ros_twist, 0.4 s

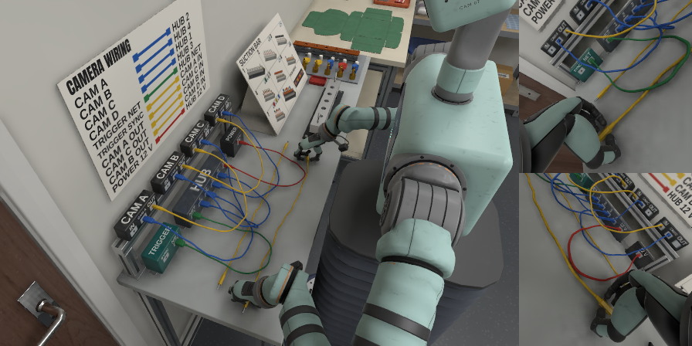R 292 -234 -3, 0 0 -100, 96 28 0, 8, tips 14 24 90, 15 54 91, 6 36 62. L 296 294 -3, 0 0 -100, -100 -2 0, 8, tips 15 -25 90, 15 -54 91, 5 -37 62. Base. Camera 140 629 829, 24 -65 -72, -94 -35 0

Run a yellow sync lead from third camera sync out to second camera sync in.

right_twist: {linear: {x: -0.001, y: 0.001, z: -0.002}, angular: {x: 0.00, y: 0.00, z: 0.00}}
right_gripper: {position: 0.001}
right_thumb: {thumb_x: 0.000, thumb_y: 0.012, thumb_z: 0.000}
right_index: {index_x: 0.000, index_y: -0.011, index_z: 0.000}
right_middle: {middle_x: 0.000, middle_y: 0.000, middle_z: 0.000}
left_twist: {linear: {x: -0.001, y: 0.000, z: -0.001}, angular: {x: 0.00, y: 0.00, z: 0.00}}
left_gripper: {position: 0.002}
left_thumb: {thumb_x: 0.000, thumb_y: -0.009, thumb_z: 0.002}
left_index: {index_x: 0.000, index_y: 0.011, index_z: 0.001}
left_middle: {middle_x: 0.000, middle_y: 0.000, middle_z: 0.000}
cmd_vel: {linear: {x: 0.000, y: 0.000}, angular: {z: 0.000}}
